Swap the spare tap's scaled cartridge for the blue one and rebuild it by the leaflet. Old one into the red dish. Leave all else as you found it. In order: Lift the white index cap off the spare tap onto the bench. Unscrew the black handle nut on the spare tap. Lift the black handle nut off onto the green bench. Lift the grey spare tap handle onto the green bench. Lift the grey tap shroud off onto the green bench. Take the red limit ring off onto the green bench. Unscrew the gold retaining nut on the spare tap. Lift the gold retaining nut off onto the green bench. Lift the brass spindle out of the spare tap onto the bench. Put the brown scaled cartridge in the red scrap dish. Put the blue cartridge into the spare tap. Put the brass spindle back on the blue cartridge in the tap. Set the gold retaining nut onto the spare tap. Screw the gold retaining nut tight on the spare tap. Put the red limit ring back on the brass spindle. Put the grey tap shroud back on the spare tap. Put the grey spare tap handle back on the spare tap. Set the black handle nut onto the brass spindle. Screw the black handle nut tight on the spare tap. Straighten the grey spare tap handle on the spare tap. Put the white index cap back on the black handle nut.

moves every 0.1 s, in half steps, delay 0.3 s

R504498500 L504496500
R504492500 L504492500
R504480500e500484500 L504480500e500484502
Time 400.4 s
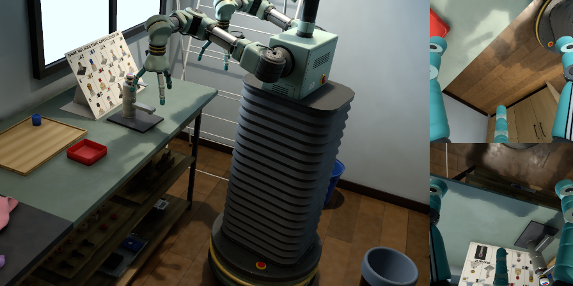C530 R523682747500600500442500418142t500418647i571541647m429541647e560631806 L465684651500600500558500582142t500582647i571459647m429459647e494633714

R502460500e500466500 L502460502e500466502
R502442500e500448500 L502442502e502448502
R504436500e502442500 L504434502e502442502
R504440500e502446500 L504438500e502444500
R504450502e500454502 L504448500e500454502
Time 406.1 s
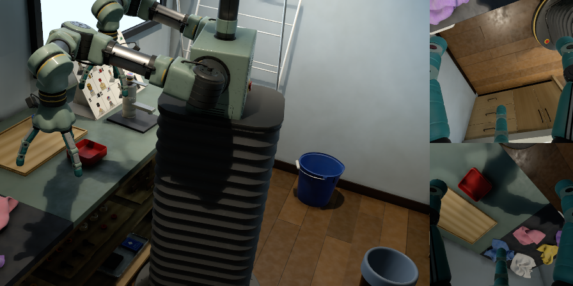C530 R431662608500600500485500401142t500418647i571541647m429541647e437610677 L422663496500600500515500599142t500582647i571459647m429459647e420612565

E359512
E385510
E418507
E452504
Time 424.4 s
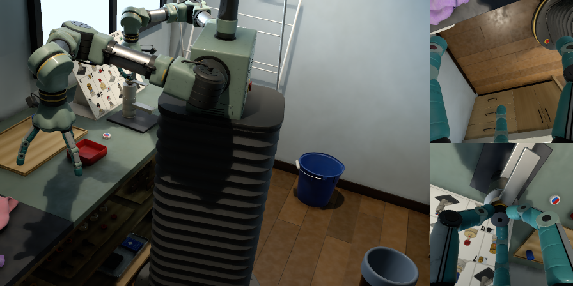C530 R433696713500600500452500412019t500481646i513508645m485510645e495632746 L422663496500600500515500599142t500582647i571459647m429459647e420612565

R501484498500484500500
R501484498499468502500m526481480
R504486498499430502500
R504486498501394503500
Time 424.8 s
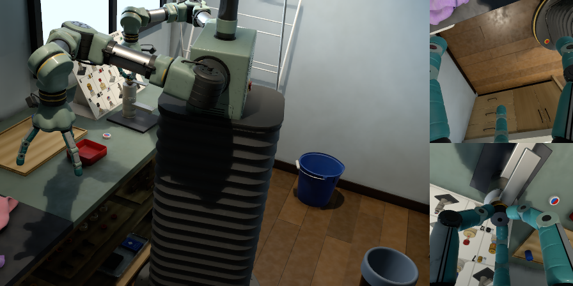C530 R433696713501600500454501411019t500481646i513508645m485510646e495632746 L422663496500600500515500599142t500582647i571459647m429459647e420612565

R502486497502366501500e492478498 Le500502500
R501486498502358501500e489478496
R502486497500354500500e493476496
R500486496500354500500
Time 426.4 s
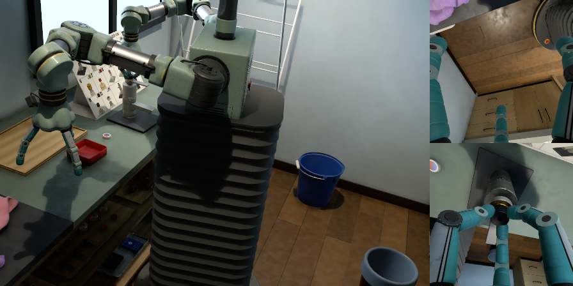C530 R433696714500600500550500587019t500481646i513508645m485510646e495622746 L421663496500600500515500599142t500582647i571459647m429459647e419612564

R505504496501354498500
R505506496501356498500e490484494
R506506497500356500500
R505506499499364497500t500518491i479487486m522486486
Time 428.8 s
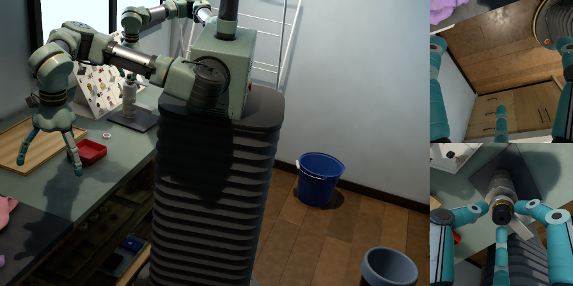C530 R433696713500600500599500487040t500472646i524514647m476514647e495626746 L422663496500600500515500599142t500582647i571459647m429459647e420612565

R503496499500646500500e494512499
R504496498500646500500
R502496497500646500500
R502500497500646500500
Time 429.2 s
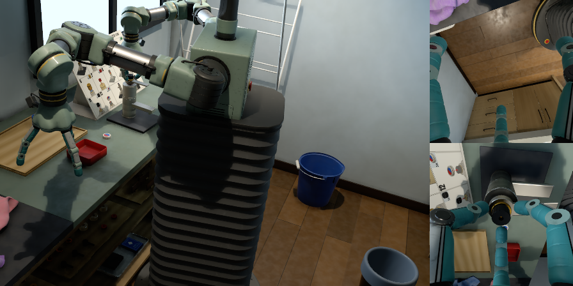C530 R433696713500600500561500421040t500472646i524514647m476514647e495629746 L422663496500600500515500599142t500582647i571459647m429459647e420612565

R501498498500646500500
R501498498502646501500e494512499
R503496499500646500500
R503496499500638500500t500503501i496498500m504497500
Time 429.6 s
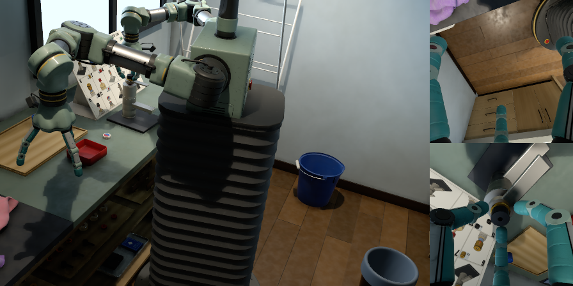C530 R433696713500600500466500406040t500472646i524514647m476514647e496631746 L422663496500600500515500599142t500582647i571459647m429459647e419612565

R503496499500600500500t500504501i495497500m505497500
R502496497500552500500t500505500m505497500
R502498497500516500500t500506500i495497500m505497500
Rt500506500i495497500m505497500
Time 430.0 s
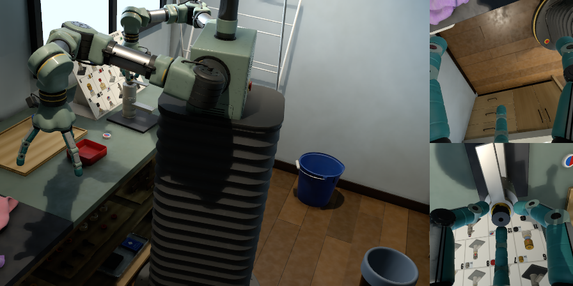C530 R433696713500600500406500465036t500474647i523513647m478513647e496633746 L422663496500600500515500599142t500582647i571459647m429459647e420612565

Rt500505500i495497500m505497500
Rt500501500i495497500m501499500
Rt500506497i493496496m508495496
Rt500516492i482489489m520488488
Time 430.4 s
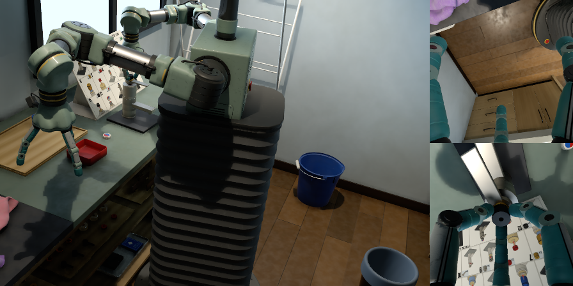C530 R433696713500600500402500478024t500480647i517510647m483510647e496634746 L422663496500600500515500599142t500582647i571459647m429459647e420612565

Rt500520490i478487485m525486484
Rm524487485
hold
Rt500518491
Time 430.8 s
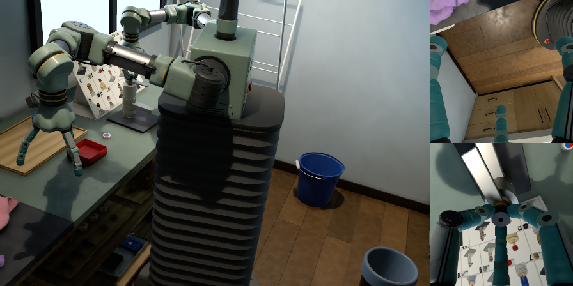C530 R433696713500600500403500478020t500482646i515509646m484509647e496634746 L422663496500600500515500599142t500582647i571459647m429459647e420612565

R501500498500496500500
R501506498500488500500
R501510498500460500500
R504508498500416500500t500519490i478487485m524486484
R503506499500378500500t500521488i476485483m528485481
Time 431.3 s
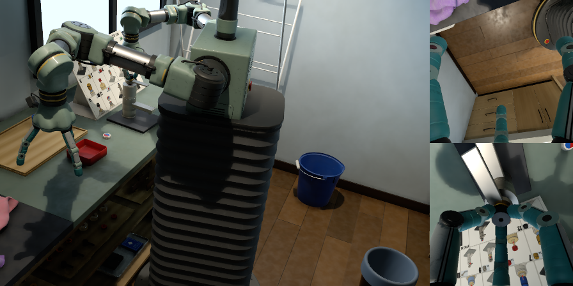C530 R433696713500600500403500476019t500482646i515509646m484509647e496634746 L422663496500600500515500599142t500582647i571459647m429459647e420612565

R503506499500360500500t500523487i474483481m530484479e494484499
R503506499500354500500t500524486i473482479m532484477
R503506499500354500500
R504506498500352500500
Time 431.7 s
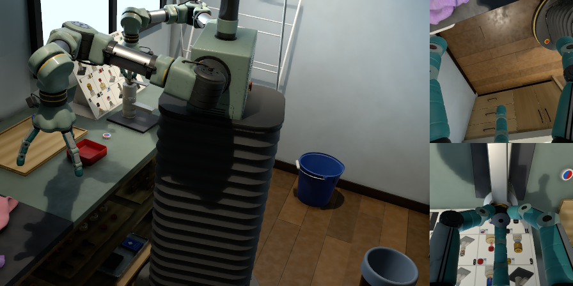C530 R433697713500600500427500432019t500483646i514510646m484508646e496634746 L422663496500600500515500599142t500582647i571459647m429459647e419612565

R504506498501354498500
R501506498501352498500
R501506498501352498500
R503506499500352500500i474481479m532484477e491484495
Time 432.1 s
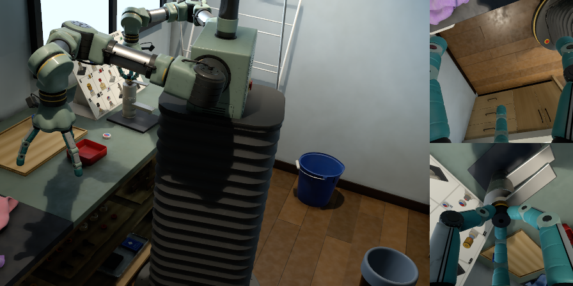C530 R433697713499600500506500400019t500483646i514509645m484508646e496631746 L422663496500600500515500599142t500582647i571459647m429459647e419612565

R504506498500354500500
R504506498500354500500
R504506498501354498500
R504506500501352498500
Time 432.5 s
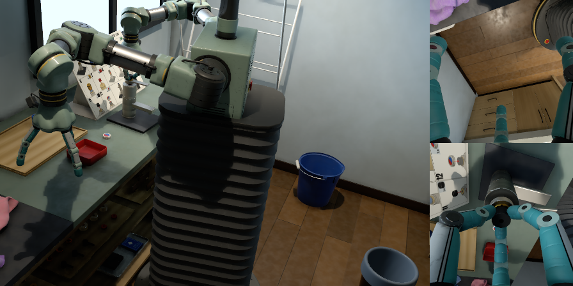C530 R433697713499600500581501442019t500483646i514509645m484509646e495628746 L422663496500600500515500599142t500582647i571459647m429459647e419612565

R505506499501352498500
R505506499500352500500e491486495
R504506498500354500500
R504506498501354498500
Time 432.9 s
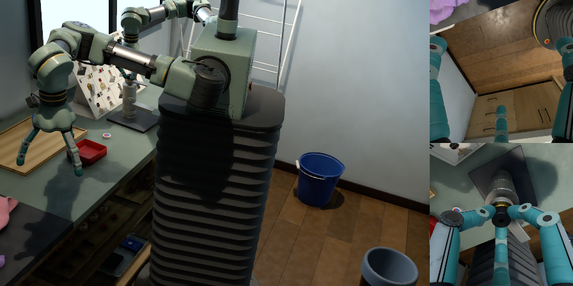C530 R433697713500600500597500526019t500483646i514509645m484509646e495626746 L422663496500600500515500599142t500582647i571459647m429459647e419612565

R505506499501354498500
R504506500501352498500
R504506500499352497500
R503506499499352497500e491482495
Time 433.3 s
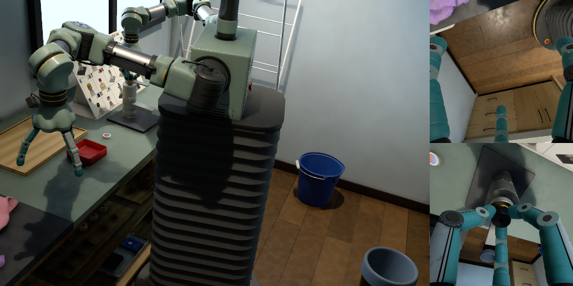C530 R433697713499600500551500586019t500483646i514509645m484509646e494623745 L422663496500600500515500599142t500582647i571459647m429459647e420612565

R503506499500354500500
R504506500500354500500
R504506500500354500500
R504502500501380498500t500512494i485490491m518491490
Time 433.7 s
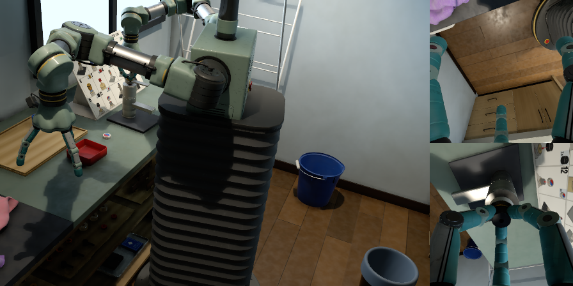C530 R433697713500600500465500594019t500483646i514509645m484509646e494621745 L422663496500600500515500599142t500582647i571459647m429459647e420612565

R503494499501428498500t500499500i499500500m501500500
R503492499500498500500t500499500i501501500m499501500
R504494498500568500500t500498500i502501500m498501500
R504496498500618500500t500497500i502501500m498501500
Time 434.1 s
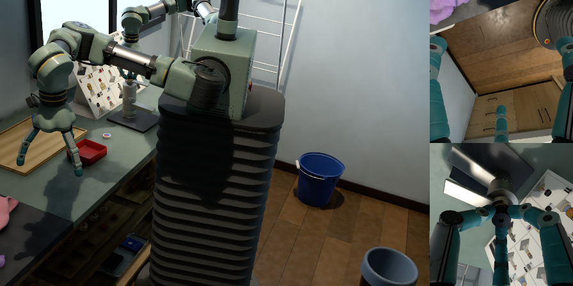C530 R433697713500600500405500530020t500482646i515509646m484509646e494618745 L422663496500600500515500599142t500582647i571459647m429459647e420612565

R504496498500640500500t500493500i506503500m493504500
R501496498500646500500t500493500i507504500e497506501
R501496498500646500500
R502496497500646500500i503501500
